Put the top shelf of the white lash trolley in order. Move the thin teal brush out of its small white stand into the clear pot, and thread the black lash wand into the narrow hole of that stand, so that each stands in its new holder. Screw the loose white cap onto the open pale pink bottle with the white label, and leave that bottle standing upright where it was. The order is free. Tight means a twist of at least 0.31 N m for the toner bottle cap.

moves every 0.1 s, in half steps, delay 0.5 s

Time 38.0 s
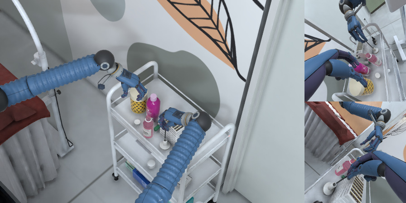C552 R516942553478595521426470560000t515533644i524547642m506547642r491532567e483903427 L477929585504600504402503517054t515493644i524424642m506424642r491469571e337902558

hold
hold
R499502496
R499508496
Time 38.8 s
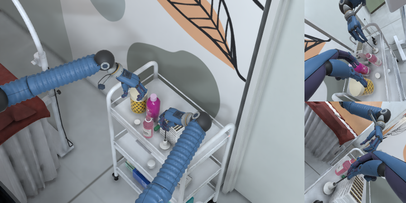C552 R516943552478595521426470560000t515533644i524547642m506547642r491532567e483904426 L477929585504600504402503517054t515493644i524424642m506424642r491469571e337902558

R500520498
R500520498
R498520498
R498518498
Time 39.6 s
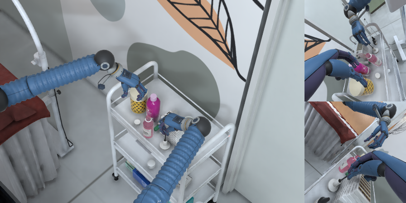C552 R516952552478595521426470560000t515533644i524547642m506547642r491532567e481905428 L477929585504600504402503517054t515493644i524424642m506424642r491469571e337902558

hold
hold
hold
R496494499
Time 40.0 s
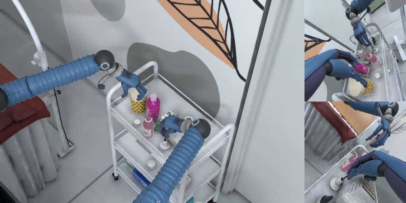C552 R516954552478595521426470560000t515533644i524547642m506547642r491532567e481905428 L477929585504600504402503517054t515493644i524424642m506424642r491469571e337902558

hold
R498496498
hold
hold
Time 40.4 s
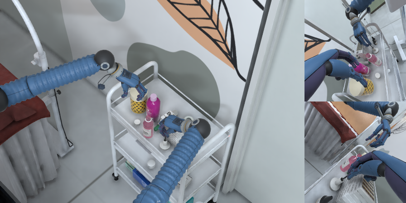C552 R516954552478595521426470560000t515533644i524547642m506547642r491532567e481905428 L477929585504600504402503517054t515493644i524424642m506424642r491469571e337902558

R498500498t500502500i500499500m500500499
R498504498t500501500i500501500m500501500r500499502
R498506498t500497500i500506500m500506500r500499503
R498504498t500499500i500503500m500503500r500499503
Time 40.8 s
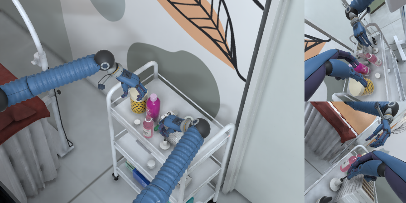C552 R516954552478595521426470560000t515533644i524547642m506547642r491532567e481905428 L477929585504600504402503517054t515493644i524424642m506424642r491469571e337902558

R498498498t500496500i500506500m500506500r500500502
R498492498t500498500i499503500
R498488498t500495500i499506499m500507500
R498482498t500492500i499509499m500509500
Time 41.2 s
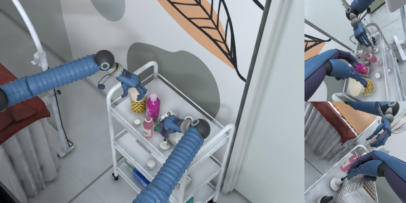C552 R516955552478595521426470560001t515533644i524549642m506549642r491532569e480905428 L477929585504600504402503517054t515493644i524424642m506424642r491469571e337902558

R499466496t500491500i500511499m500511500
R499450496t500497500i500503500m500503500
R497448495500504500500t500496500i501500501m500500501
R495454495502512500500t500495500i500500501m500500501
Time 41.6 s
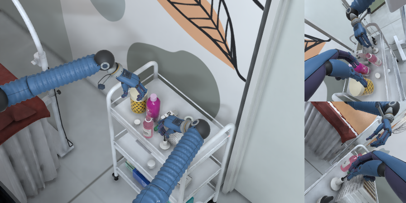C552 R516955552478595521426470560010t515530644i523555642m506555642r491531570e480906428 L477929585504600504402503517054t515493644i524424642m506424642r491469571e337902558

R491468492502524500500m500501500e503524464
R489480492502532500500t500498500i500501500m500500499
R490486490502538502500t500498500i500501500m500501500
R488486489502538502500t500498500i500501500m500502500
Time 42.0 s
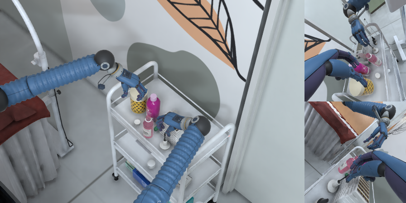C552 R516947552479595521426470561023t515524644i523562642m506563642r491532570e482905426 L477929585504600504402503517054t515493644i524424642m506424642r491469571e337902558

R487486491502538500500t500497500i500502500m500503500
R485486491502538500500m500501500
R485488491504540501500t500498500i500502500m500502500
R485486491504540501500t500498500i500502500
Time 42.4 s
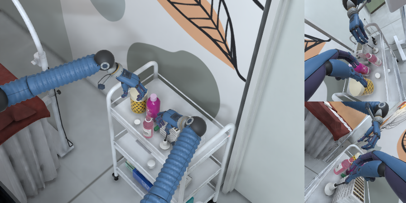C552 R514942551483595526441470575029t515520644i524564642m506563642r491532570e481913416 L477929585504600504402503517054t515493644i524424642m506424642r491469571e337902558

R485486491502538500500t500498500i500502500m500503500
R485486491502538500500m500501500
R485488493502538500500t500498500i500502500m500502500
R485488493502538500500
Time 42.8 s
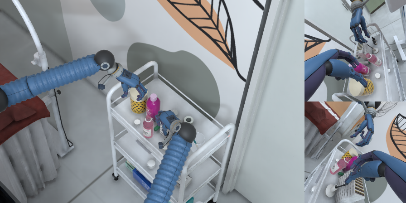C552 R512940550491595530465468588034t515517644i524566642m506566642r491532570e478922405 L477929585504600504402503517054t515493644i524424642m506424642r491469571e337902558

R485486493502538500500t500497500i500503500m500503500
R487486493502540500500t500498500i500502500m500502500
R487486493500540500500t500497500i500502500m500502500
R485490493500538500500i500502500
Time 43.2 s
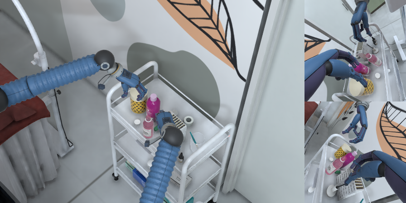C552 R510938548499594533492467594038t515515644i524568642m506568642r491532570e473928399 L477929585504600504402503517054t515493644i524424642m506424642r491469571e337902558

R485490495500538498500t500498500i500502500m500502500e465520512
R484492497500538500500t500498500i500502500m500502500e476512510
R486492497502538500500i500502500m500503500e488504510
R486494497504538501500t500498500i500502500e497500504
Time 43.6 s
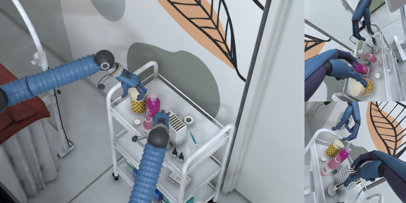C552 R508936547508594533520466592044t515512644i524571642m506571642r491532570e464935399 L477929585504600504402503517054t515493644i524424642m506424642r491469571e337902558

R486500497509534504500t500498499i500502500m500502500e499504496
R484502497519530508500t500498499i500502500m500502500e490510490
R482506499523528509500t500498499i500502500m500502500e482516486
R482508500525526509500t500498500e478516490
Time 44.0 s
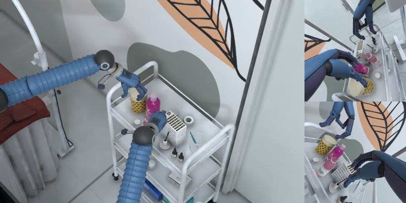C552 R505934547516594530545466583049t515509644i524573642m506573642r491532570e458939400 L477928585504600504402504517054t515493644i524424642m506424642r491469571e337902558

R484510501525526509500t500497500i500502500m500502500e475516493
R484514501524526511500t500498500i500501500m500501500e473516495
R483514503525526509500t500498500i500502500m500502500e472514499
R483514503523526509500t500498500e471514501
